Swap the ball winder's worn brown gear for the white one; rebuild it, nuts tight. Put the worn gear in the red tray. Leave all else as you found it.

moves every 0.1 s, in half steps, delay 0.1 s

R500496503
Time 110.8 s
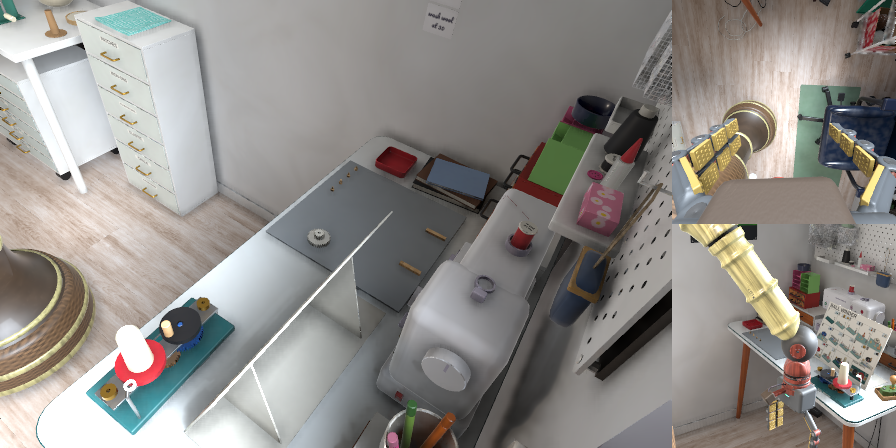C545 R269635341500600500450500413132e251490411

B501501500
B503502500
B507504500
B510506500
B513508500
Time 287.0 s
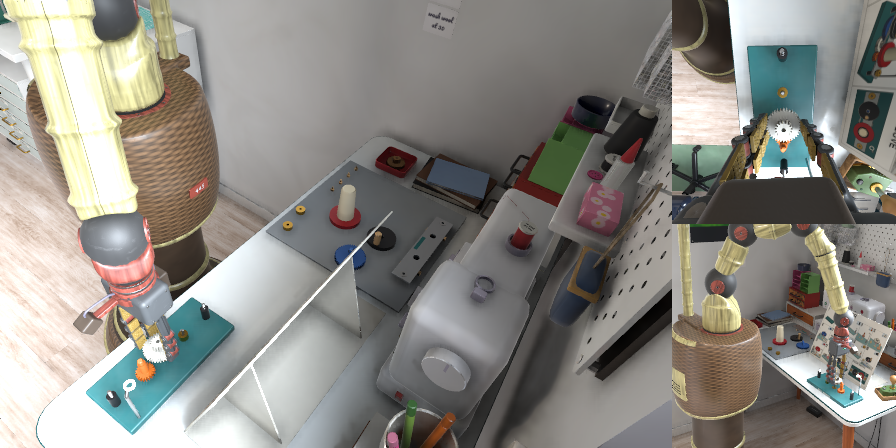C545 R437679349499600500586500448051e421517395

R500496503
R501496504
hold
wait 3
R498500504
R497504505
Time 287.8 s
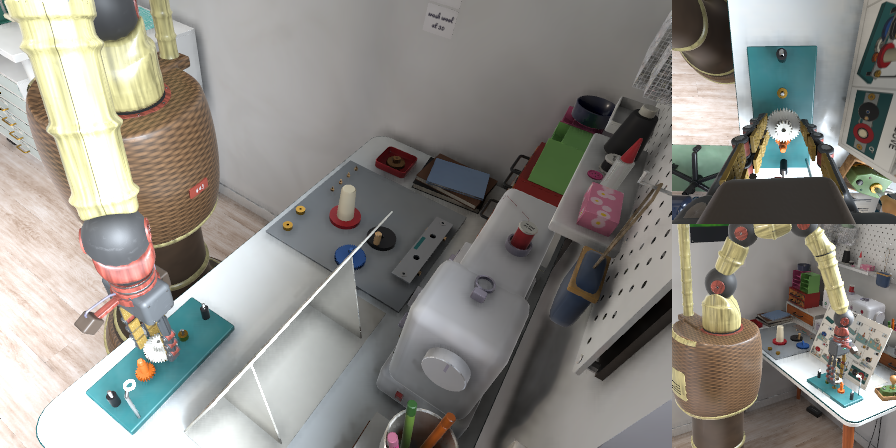C545 R437679349499600500586500448051e421517395

R498506504
R498506501
R498508501
R500508503
R498512501
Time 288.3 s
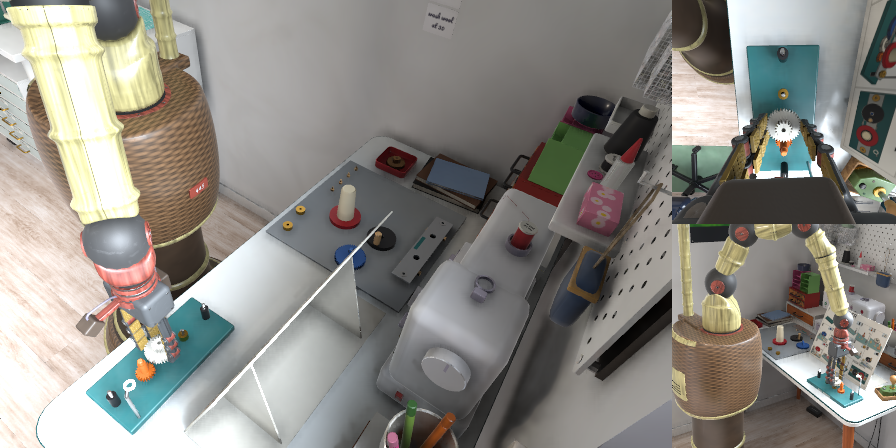C545 R437681349500600500586500448051e422519393

R498508501
R498506501
R498506501
R498508501
R498508501
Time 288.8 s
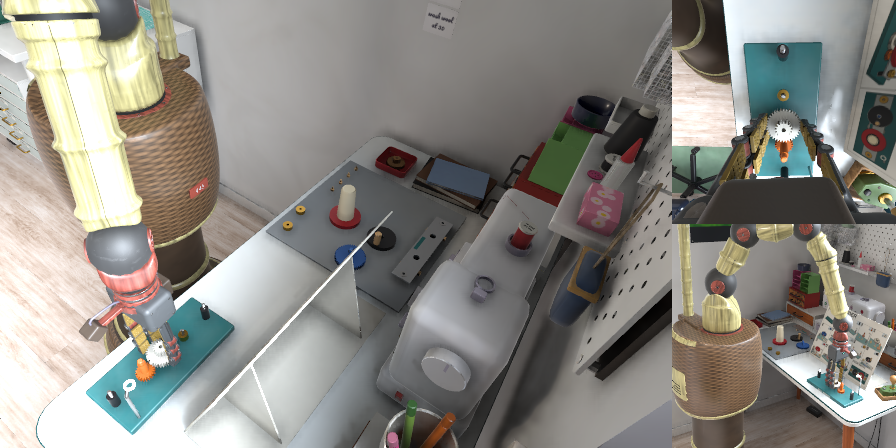C545 R437684349500600500586500448051e422521392

R498504501
R498502501
R498502501
R498502501
hold
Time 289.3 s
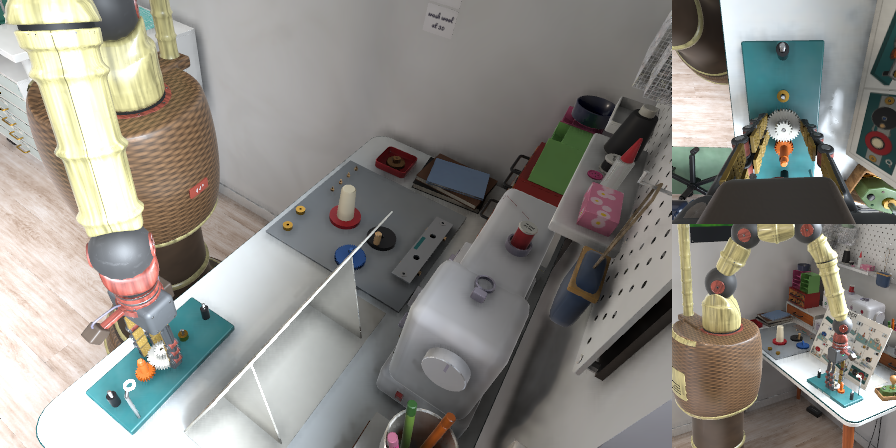C545 R437686349500600500586500448051e422523391

hold
hold
R500496503
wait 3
R498496501500500500517
hold
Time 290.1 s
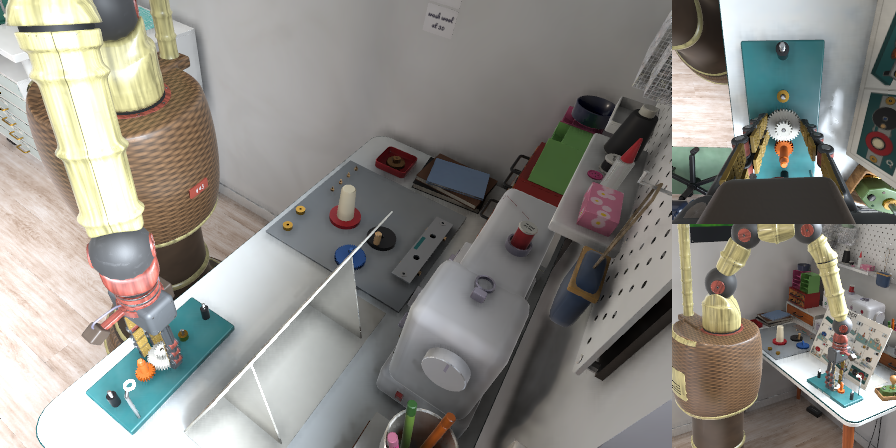C545 R437686349499600500586501448051e422523391

hold
hold
hold
hold
hold
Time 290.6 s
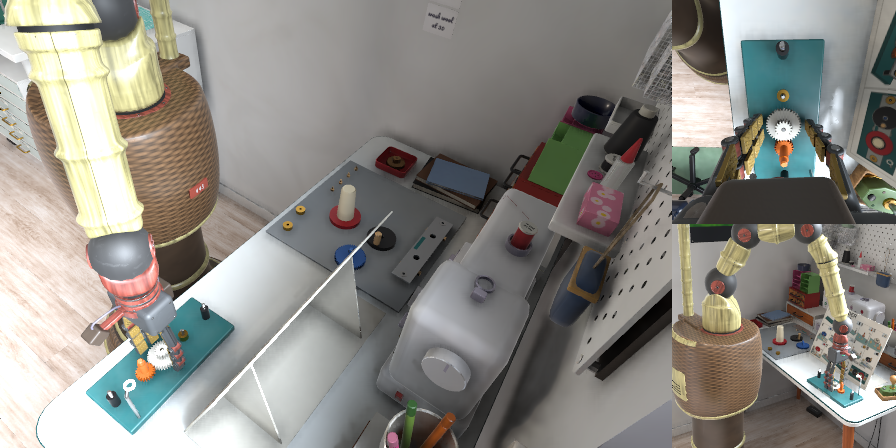C545 R437686349499600500586501448068e422523391

hold
R500482503
R502464506499500498518
R517444520
R534438537
R555454556
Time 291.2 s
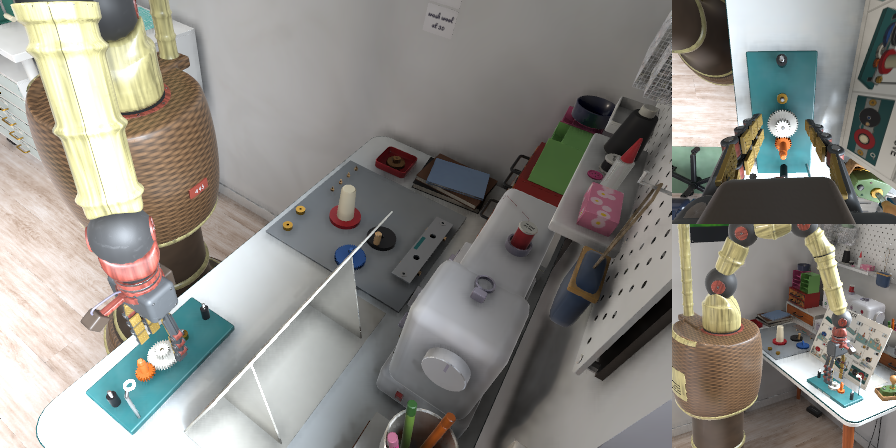C545 R440677353500600499586499448074e423514398

R570476572
R578488581
R578488581
R575488581
R575490583502502499500
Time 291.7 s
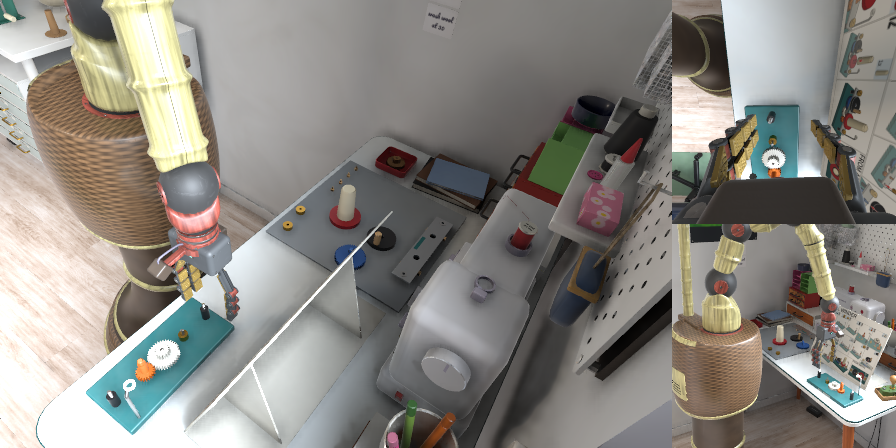C545 R460672373499600499585500448086e435509411

R576490582
R576490582
R578490581
R578490581
R576488582
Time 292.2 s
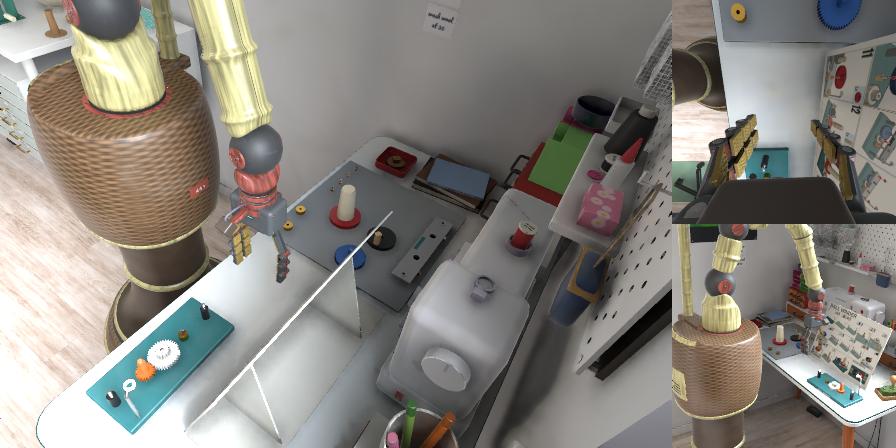C545 R481670394499600498585500447086e447507425

R578488581
R577490579503502497500
R578490575
R588488562
R598490546
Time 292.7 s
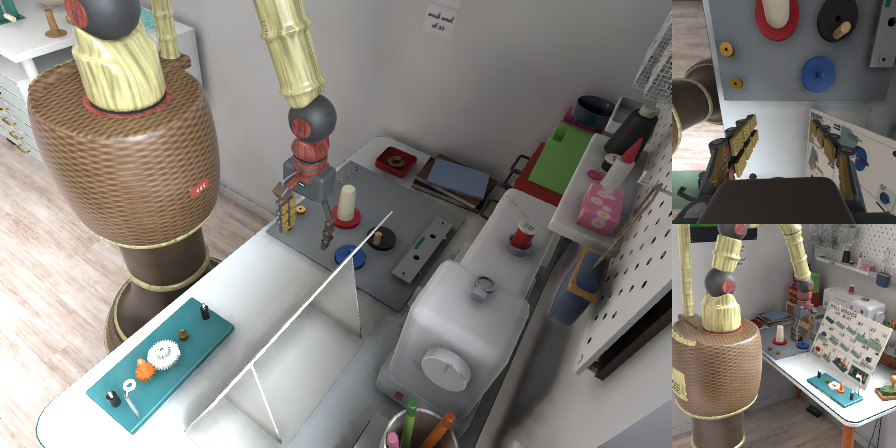C545 R503667414499600499584500446086e458507437

R601498525
R599510509
R570536499
R537558498
R510556499
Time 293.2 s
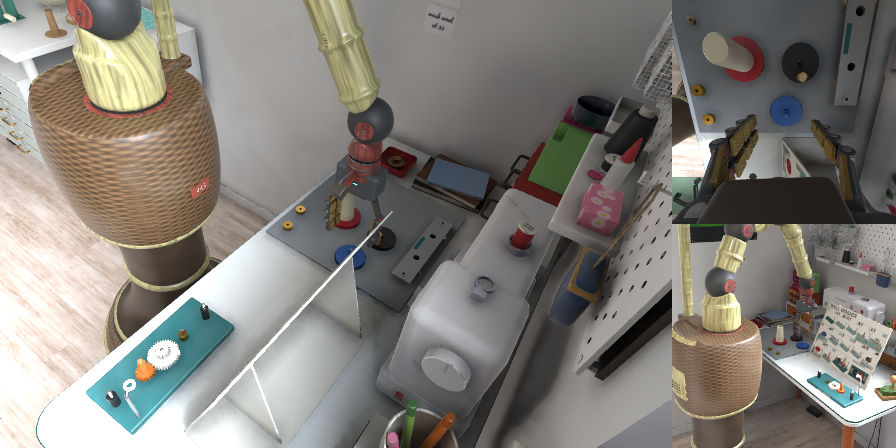C545 R525675417499600500584501446086e471518438

R500536500
R497514500
R497502500
hold
hold
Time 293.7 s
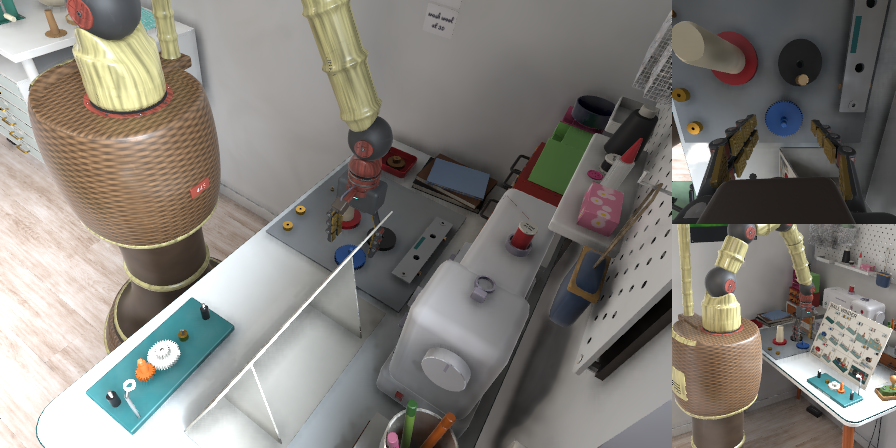C545 R525680417500600500584500446086e473522438

hold
hold
R496496495
hold
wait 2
R497508500
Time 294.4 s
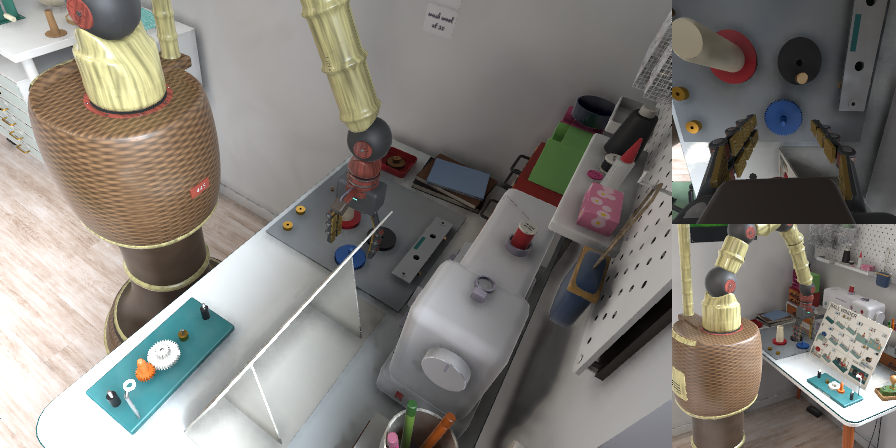C545 R525680416500600500584500446086e473522437

R497522500
R497534500500502500500
R497538500
R497530500
R497520500
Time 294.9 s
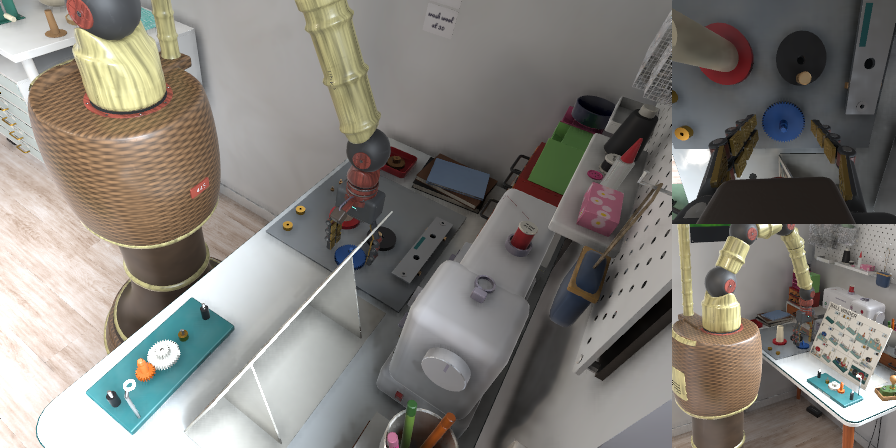C545 R525688417499600500584500446086e477528436

hold
R496500501
hold
R497498500500500500474
hold
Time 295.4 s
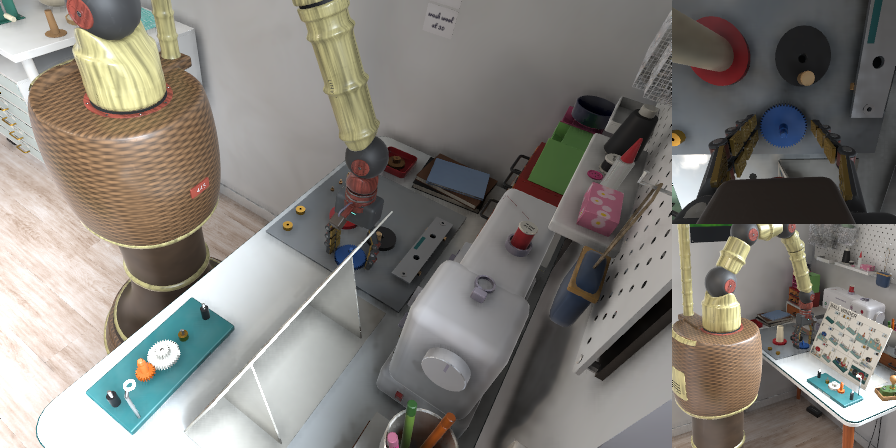C545 R525690417500600500584500446086e477529436

hold
hold
hold
hold
hold
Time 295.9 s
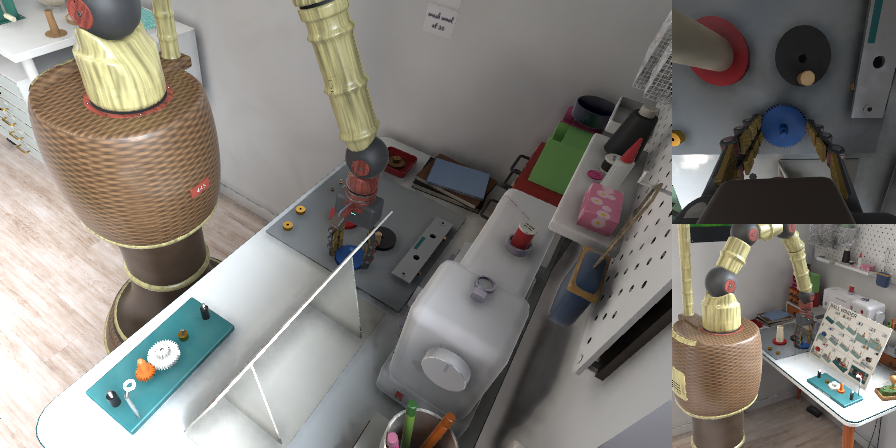C545 R525690417500600500584500446069e477529436

hold
hold
hold
hold
hold
R497480500
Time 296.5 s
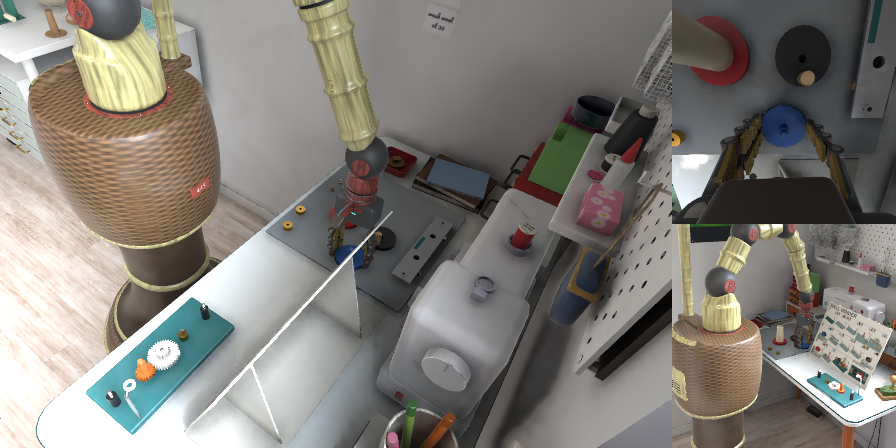C545 R525690417500600499584500446068e477529436

R492464499
R472448500
R446444501
R421454496500502500500
R402472488
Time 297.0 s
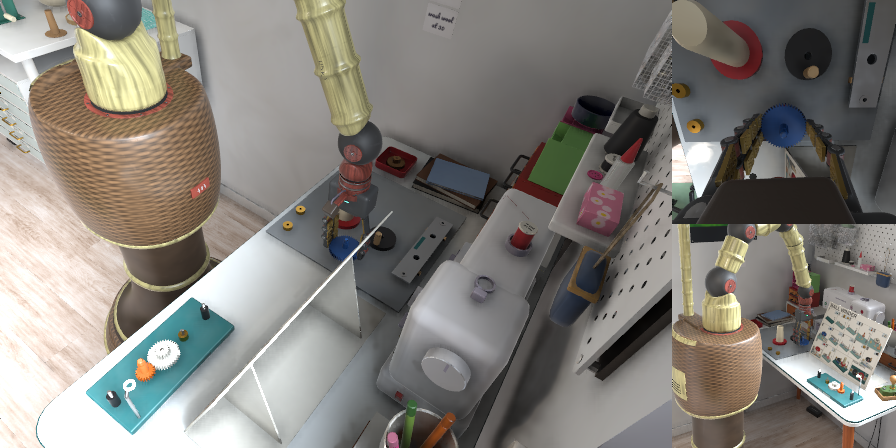C545 R517679417501600499584499446068e468517437

R400484471501502502500
R406486453
R413486437500502503500
R417486429
R420484426498502501500
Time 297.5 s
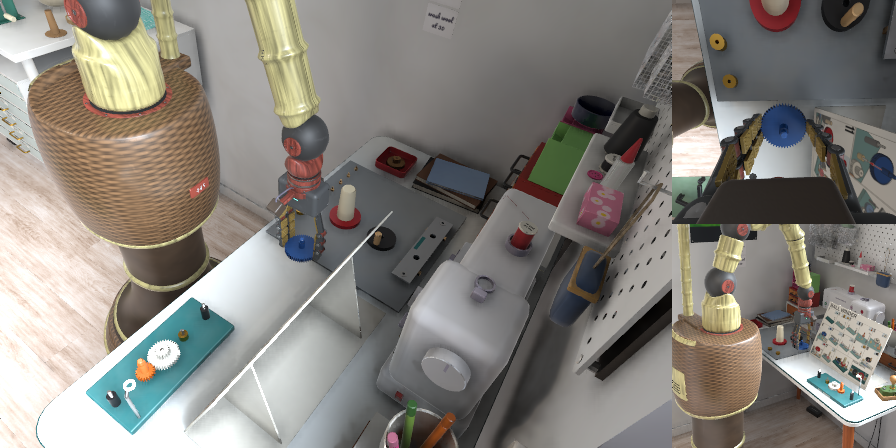C545 R492676406500600500583500444068e454511428

R420484426498504501500
R420484426
R422484425
R422484425498502501500
R422486425
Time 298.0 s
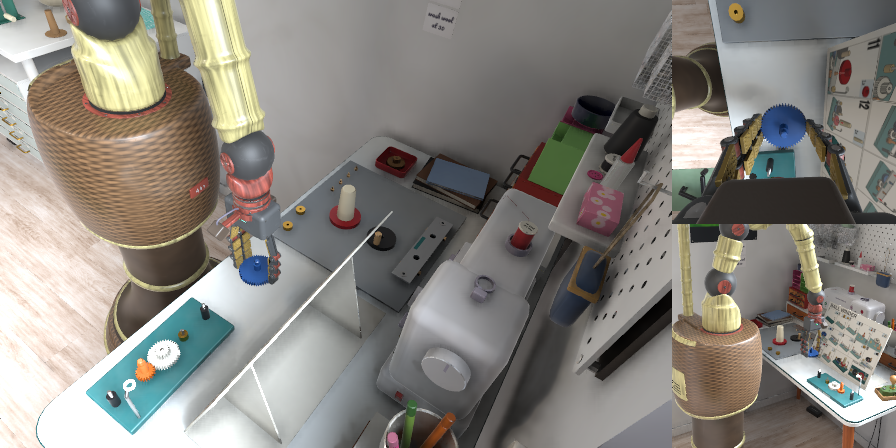C545 R471672386501600500582500443068e440507417

R422486425498502501500
R420484423
R420488426498502504500
R425496429498502504500
R443520444
